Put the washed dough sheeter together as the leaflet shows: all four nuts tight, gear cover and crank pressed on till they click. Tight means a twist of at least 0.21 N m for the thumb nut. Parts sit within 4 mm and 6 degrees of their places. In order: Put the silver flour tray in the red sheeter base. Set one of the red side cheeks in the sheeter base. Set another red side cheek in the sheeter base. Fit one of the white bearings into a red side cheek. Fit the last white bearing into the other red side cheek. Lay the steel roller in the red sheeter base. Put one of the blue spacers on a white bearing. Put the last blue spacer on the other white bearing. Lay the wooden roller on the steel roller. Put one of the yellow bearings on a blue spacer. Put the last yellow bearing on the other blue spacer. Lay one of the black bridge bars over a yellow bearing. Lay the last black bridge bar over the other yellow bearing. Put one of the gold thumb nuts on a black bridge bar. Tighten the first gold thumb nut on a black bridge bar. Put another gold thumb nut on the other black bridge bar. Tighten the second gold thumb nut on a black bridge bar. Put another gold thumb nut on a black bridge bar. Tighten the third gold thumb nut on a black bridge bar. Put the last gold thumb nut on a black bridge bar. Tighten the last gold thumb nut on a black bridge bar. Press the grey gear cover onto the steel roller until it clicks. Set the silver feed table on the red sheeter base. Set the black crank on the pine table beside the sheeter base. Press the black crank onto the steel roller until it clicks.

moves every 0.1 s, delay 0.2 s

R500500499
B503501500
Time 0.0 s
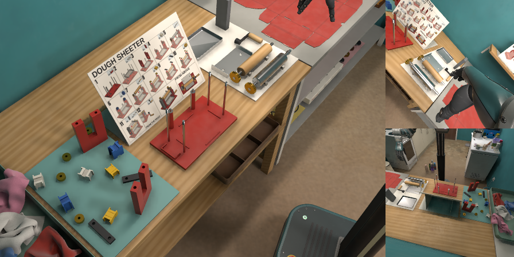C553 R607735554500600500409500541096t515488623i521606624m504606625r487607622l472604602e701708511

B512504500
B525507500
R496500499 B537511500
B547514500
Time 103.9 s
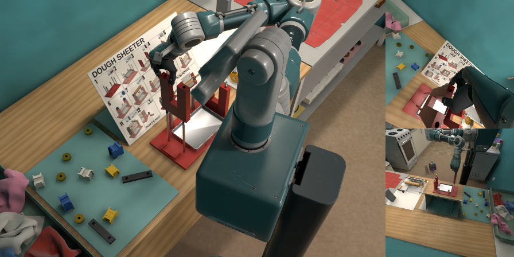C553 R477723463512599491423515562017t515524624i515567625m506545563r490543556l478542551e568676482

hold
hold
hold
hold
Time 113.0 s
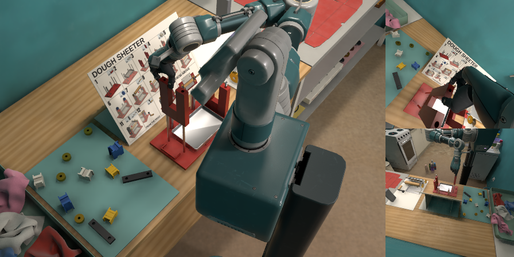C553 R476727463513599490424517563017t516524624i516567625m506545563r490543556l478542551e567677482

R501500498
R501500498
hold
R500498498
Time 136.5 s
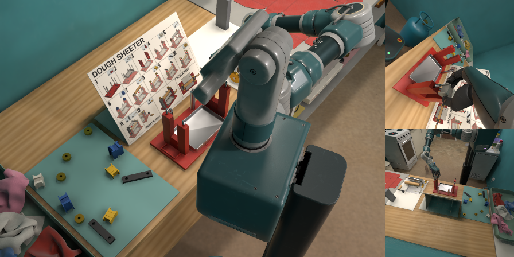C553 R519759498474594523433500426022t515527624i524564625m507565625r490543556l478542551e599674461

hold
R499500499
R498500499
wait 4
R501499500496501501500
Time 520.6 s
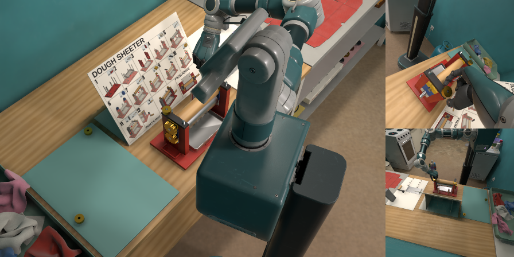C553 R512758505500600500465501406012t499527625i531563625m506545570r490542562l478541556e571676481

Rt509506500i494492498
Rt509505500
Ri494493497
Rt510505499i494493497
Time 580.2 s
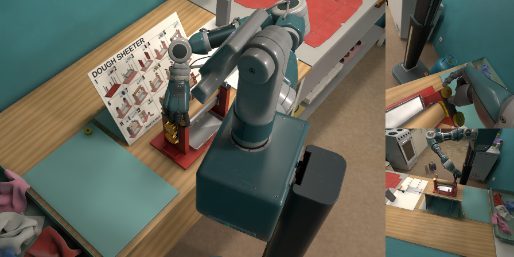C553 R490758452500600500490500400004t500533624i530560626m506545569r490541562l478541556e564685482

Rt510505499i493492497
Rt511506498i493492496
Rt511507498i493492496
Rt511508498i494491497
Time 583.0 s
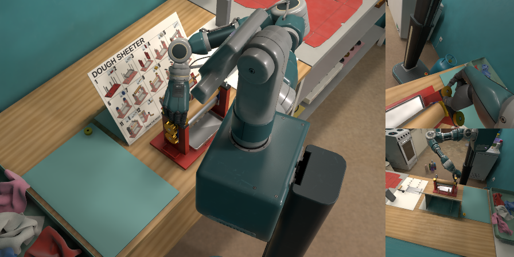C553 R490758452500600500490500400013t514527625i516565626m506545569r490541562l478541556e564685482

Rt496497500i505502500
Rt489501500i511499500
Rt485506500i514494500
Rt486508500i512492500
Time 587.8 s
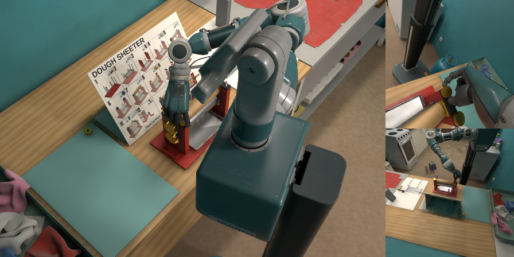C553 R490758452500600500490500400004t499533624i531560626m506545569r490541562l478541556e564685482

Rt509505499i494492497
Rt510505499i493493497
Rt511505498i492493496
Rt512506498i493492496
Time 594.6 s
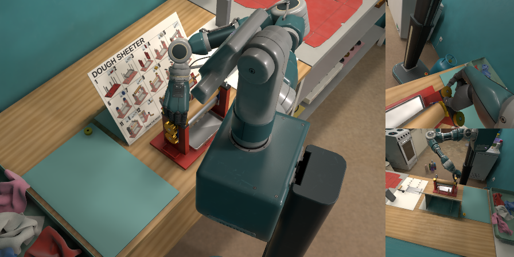C553 R490758452500600500490500400013t512526625i517564626m506545569r490541562l478541556e564686482

Rt498497500i502503500
Rt492500500i508500500
Rt486504500i513496500
Rt485508500i514493500
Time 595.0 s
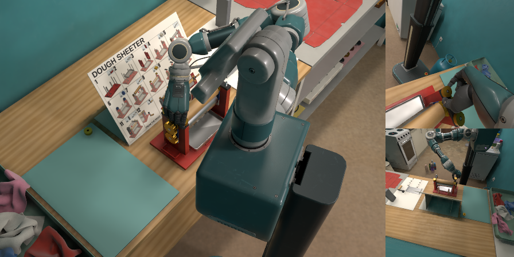C553 R490758452500600500490500400018t515523624i515568625m506545569r490541562l478541556e564685482

Rt491508500i508492500
Rt500509500i501492499
Rt507510499i495490498
Rt509510499i494490497
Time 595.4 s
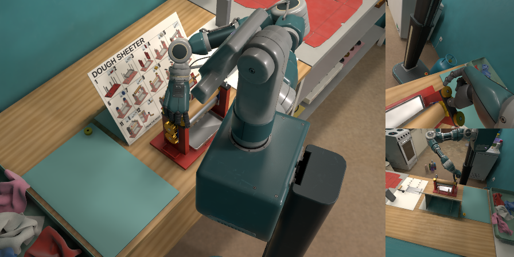C553 R490758452500600500490500400010t498529624i531562625m506545569r490541562l478541556e564685482

Rt508506500i494492498
Rt508505500
Rt509505499i494493497
Rt511505499i494493497
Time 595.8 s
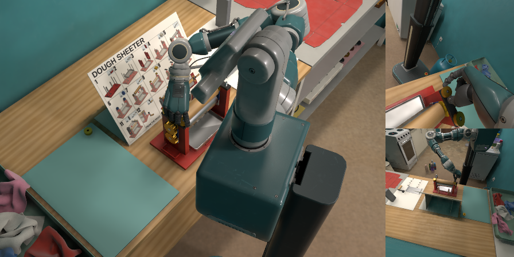C553 R490758452500600500490500400004t501533624i529559625m506545569r490541562l478541556e564685482

Rt512506498i493493496
Rt512507498i493492497
Rt511508498i493492497
Rt510509497i495491497
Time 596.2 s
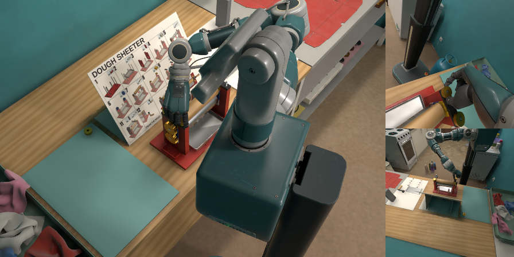C553 R490758452500600500490500400009t504530625i525562626m506545569r490541562l478541556e564686482

Rt508510497i497490497
Rt503499500i498501500
Rt501496500i499504500
Ri501504500
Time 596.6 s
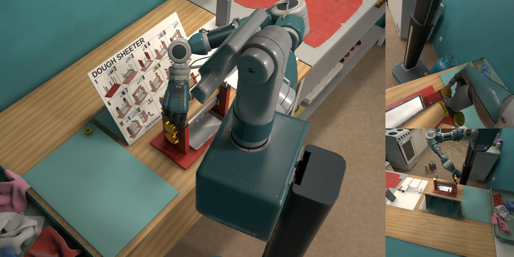C553 R490758452500600500490500400013t513526624i516565625m506545569r490541562l478541556e564686482

Rt495498500i506502500
Rt489502500i512498500
Rt485506500i514494500
Rt489509500i511492500
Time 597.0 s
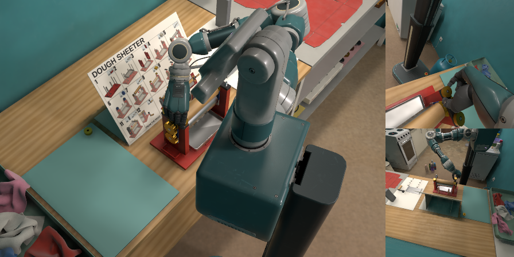C553 R490758452500600500490500400019t514523624i516568625m506545569r490541562l478541556e564685482

Rt496509499i503492499
Rt504510499i497491498
Rt508510499i494489497
Rt509506500i494491498
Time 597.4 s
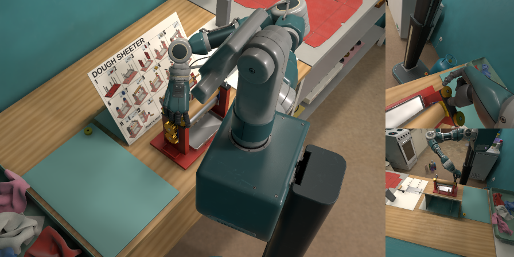C553 R490758452500600500490500400009t498529625i532562626m506545569r490541562l478541556e564685482

hold
R501500499t509505499i493492497
Rt510505499i493492497
Rt511505498i493492496
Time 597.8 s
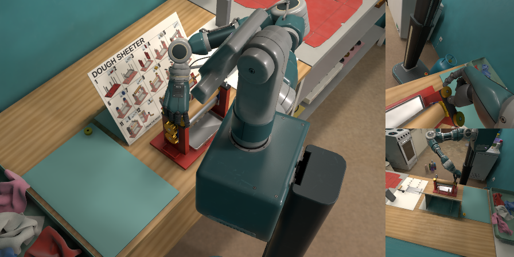C553 R490758452500600500490500400005t501533624i529560626m506545569r490541562l478541556e564685482

Rt512506498i493492496
Rt512507498i494491496
Rt511508498i494491497
Rt509509498
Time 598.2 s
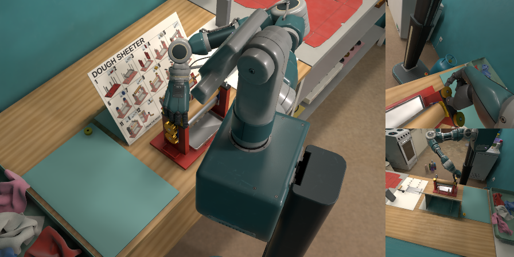C553 R490758452500600500490500400010t506529624i523564626m506545569r490541562l478541556e564686482

Rt505499500i497500500
Rt503496500i499502500
Rt502495500i500503500
Rt498497500i504502500
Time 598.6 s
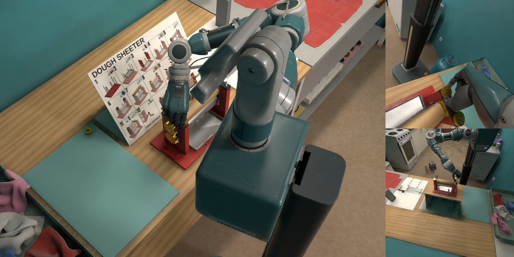C553 R490758452500600500490500400013t513527624i515566626m506545569r490541562l478541556e564685482

Rt491500500i510499500
Rt486505500i514495500
Rt486508500i513493500
Rt493508500i506492499
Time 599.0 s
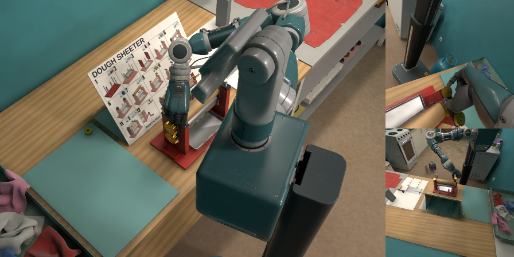C553 R490758452500600500490500400019t511523624i520568626m506545569r490541562l478541556e564685482

Rt501509499i499491498
Rt507510499i494490497
Rt508510499i493490497
Rt509506500i494492498
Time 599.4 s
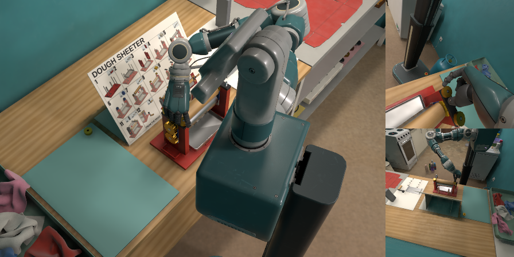C553 R490758452500600500490500400006t499532624i532560625m506545569r490541562l478541556e564685482

Rt509505500i494492498
Rt510505499i494492497
Rt510505499i493492497
Rt510506498i493492496
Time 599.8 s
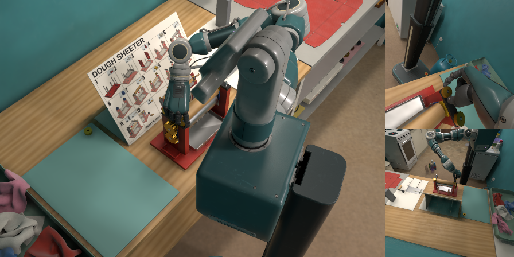C553 R490758452500600500490500400005t501533624i529561626m506545569r490541562l478541556e564685482

Rt510507498i493492497
Rt510509497i494491496
Rt509509497i496490497
Ri498490497
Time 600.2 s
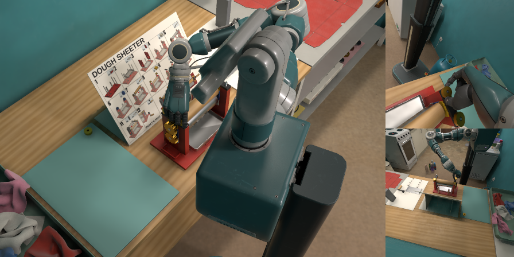C553 R490758452500600500490500400011t509528625i521564626m506545569r490541562l478541556e564686482

Rt501498500i498501500
Rt500495500i499504500
Rt498496500i501504500
Rt493498500i507501500
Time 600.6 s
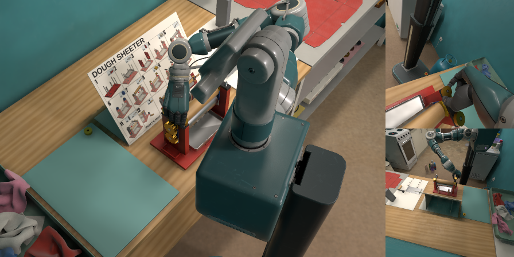C553 R490758452500600500490500400013t515527624i516565625m506545569r490541562l478541556e564686482

Rt487503500i513497500
Rt485507500i514493500
Rt490508500i509492500
Rt498509500i502492499
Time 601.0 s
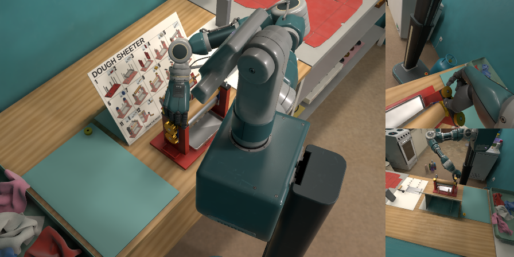C553 R490758452500600500490500400018t508523624i523568626m506545569r490541562l478541556e564685482

Rt505510499i496490498
Rt508510499i494490497
Rt508505500i494492498
Rt509504500
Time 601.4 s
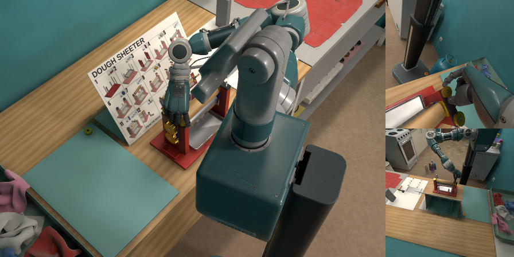C553 R490758452500600500490500400005t499532625i531560625m506545569r490541562l478541556e564685482

Rt509504499i494493497
R500500499t510505499i494493497
Rt510506498i493493496
Rt511506498i493493497
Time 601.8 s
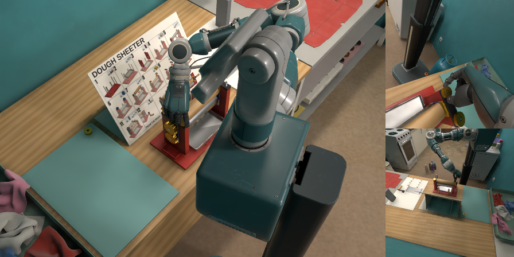C553 R490758452500600500490500400006t503532625i528560626m506545569r490541562l478541556e564685482

Rt511507498i494492497
Rt510509498i495491497
hold
Rt503499500i497501500
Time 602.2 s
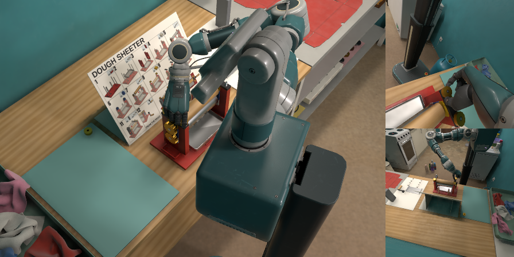C553 R490758452500600500490500400012t510528625i520564626m506545569r490541562l478541556e564686482

Rt502496500i499504500
Rt501496499
Rt496497499i504502499
Rt489501500i510499500
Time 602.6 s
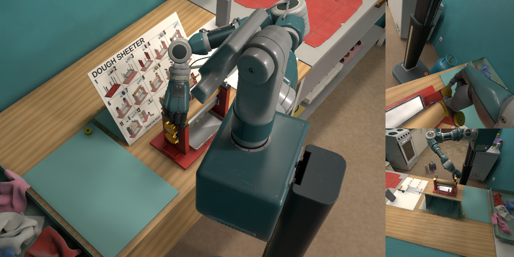C553 R490758452500600500490500400016t514525625i515567626m506545569r490541562l478541556e564685482

Rt485505500i514495500
Rt487508500i513493500
Rt494509500i505492500
Rt503510500i498491499
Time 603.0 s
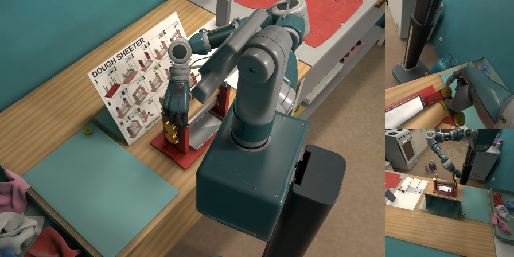C553 R490758452500600500490500400017t504524625i526567626m506545569r490541562l478541556e564685482

Rt508511499i494489497
Rt509506500
Ri494492498
Rt509504499i494493497
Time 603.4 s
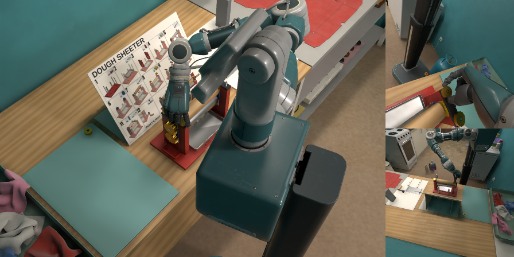C553 R490758452500600500490500400003t500534624i530559625m506545569r490541562l478541556e564685482

Rt509504499i493493497
Rt510505498i493493496
Rt511506498i493493497
Rt512507498i494492497
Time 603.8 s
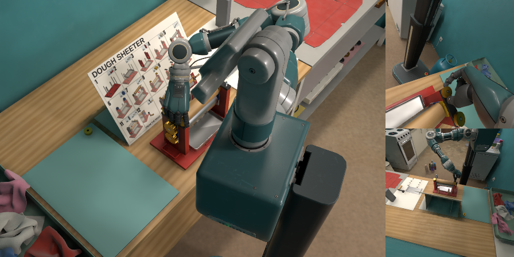C553 R490758452500600500490500400006t502532624i527560626m506545569r490541562l478541556e564686482

Rt511509498i495491497
Ri496490497
Rt504500500i496500500
Rt502498499i498502499
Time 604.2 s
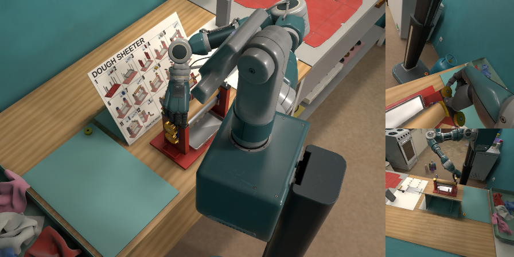C553 R490758452500600500490500400013t511527625i519564626m506545569r490541562l478541556e564686482

Rt502496499i500504499
Rt499497500i503503500
Rt492500500i508500500
Rt486504500i513496500
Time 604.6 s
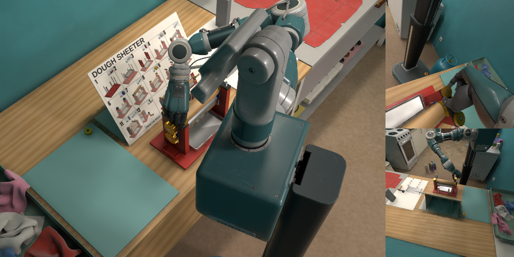C553 R490758452500600500490500400017t514524624i515567625m506545569r490541562l478541556e564685482

Rt485508500i513492500
Rt491508500i508492500
Rt500509500i501492499
Rt507510499i495490498
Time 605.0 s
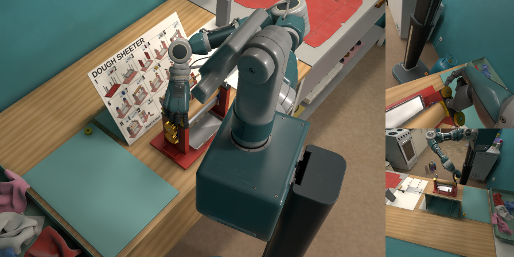C553 R490758452500600500490500400016t504525624i526566625m506545569r490541562l478541556e564685482

Rt509510499i494489497
Rt508506500i494492498
Rt509505499
Rt510505499i494493497
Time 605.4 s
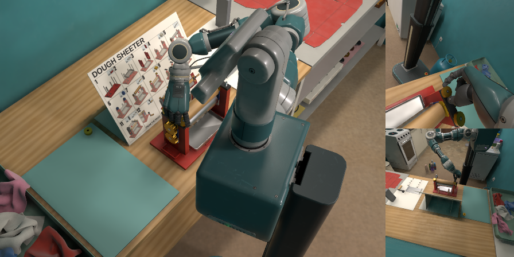C553 R490758452500600500490500400004t500533624i530559625m506545569r490541562l478541556e564685482

Rt510505499i493493497
Rt511506498i493493496
Rt512507498i493492497
Rt512508498i494491497
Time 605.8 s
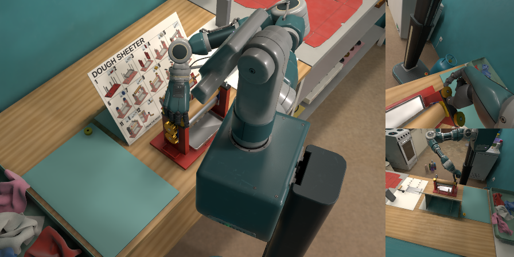C553 R490758452500600500490500400008t503530624i526562626m506545569r490541562l478541556e564686482

Ri495490497
Rt508510497
Rt503499499i498501499
Rt502496500i499504500
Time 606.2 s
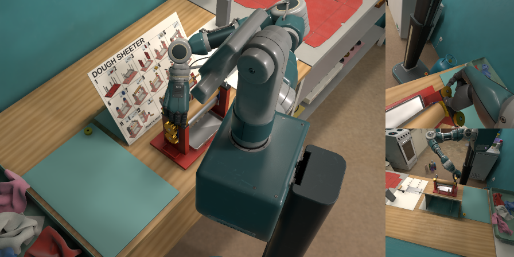C553 R490758452500600500490500400013t511527625i518565626m506545569r490541562l478541556e564686482

Rt500496500i500504500
Rt495498500i506501500
Rt488502500i512497500
Rt485506500i514494500
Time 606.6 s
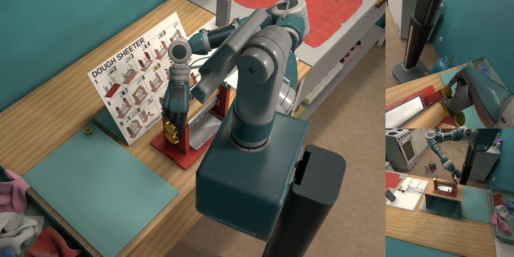C553 R490758452500600500490500400017t515524624i515568625m506545569r490541562l478541556e564685482

Rt488509500i510492500
Rt496509500i503492499
Rt504510499i497491498
Rt509510499i494489497
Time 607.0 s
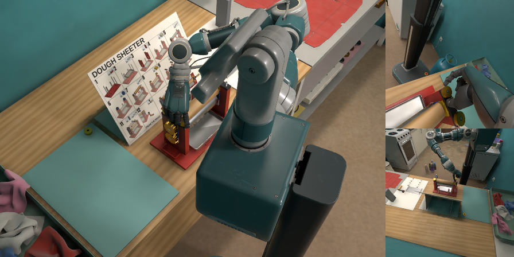C553 R490758452500600500490500400011t499528625i531563626m506545569r490541562l478541556e564685482

Rt509506500i494491498
Rt509505500
Rt509505499i494492497
Rt510505499i493492497
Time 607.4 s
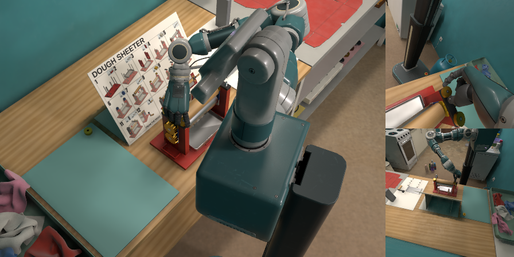C553 R490758452500600500490500400004t500534624i530560626m506545569r490541562l478541556e564686482

Rt511505498i493492496
Rt512505498i493492496
Rt512507498i494491496
Rt511508498i494490497
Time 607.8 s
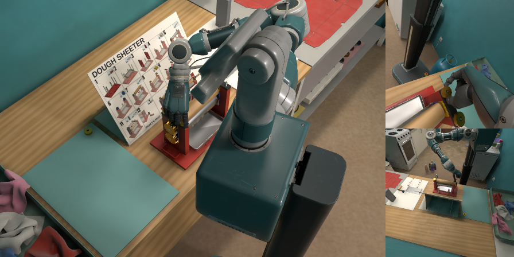C553 R490758452500600500490500400008t504531624i525563626m506545569r490541562l478541556e564686482

Ri496490497
Rt505498500i497500500
Rt504495500i499503500
Rt504494500i500504500
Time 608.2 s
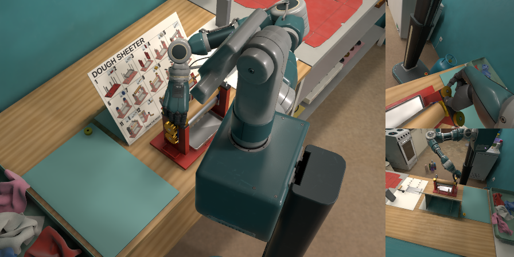C553 R489758452500600500491500400012t511528624i516565625m506545569r490541562l478541556e564686482

Rt499497500i503502500
R500500498t491501500i509499500
Rt485505500i513495500
Rt486508500i513493500
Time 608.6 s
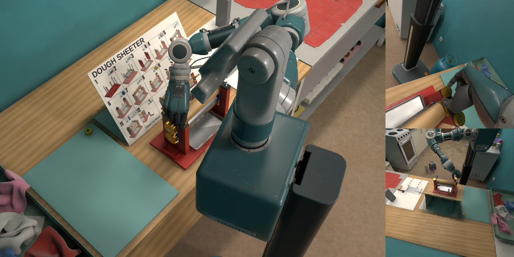C553 R490758452500600500490500400019t515523624i516568626m506545569r490541562l478541556e564685482

Rt493508500i507493499
Rt502509500i500491499
Rt507510499i494490497
Rt508510499i493489497
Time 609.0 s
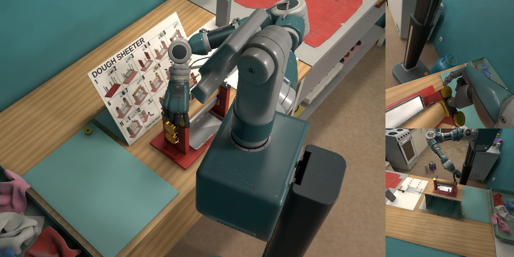C553 R490758452500600500490500400009t498529624i532562626m506545569r490541562l478541556e564686482

Rt508506500i494492498
Rt509505499i495492497
Rt510505499i494493497
Rt511505499i493493497
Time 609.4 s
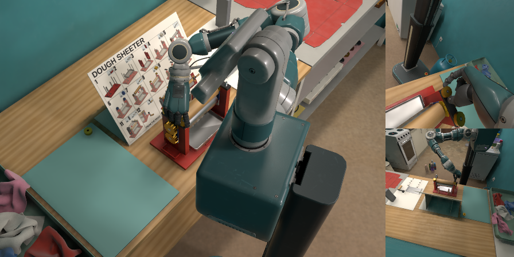C553 R490758452500600500490500400004t500533624i529560626m506545569r490541562l478541556e564686482

Rt512505499i493493497
Rt513506499i493492497
Rt513507498i494491497
Rt513508498i495491497
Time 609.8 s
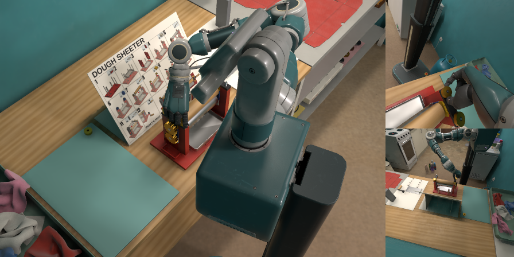C553 R490758452500600500491500400008t503531624i523563626m506545569r490541562l478541556e564686482

hold
Rt508505499i499494498
Rt507498500i499501499
Rt506494500i499505499
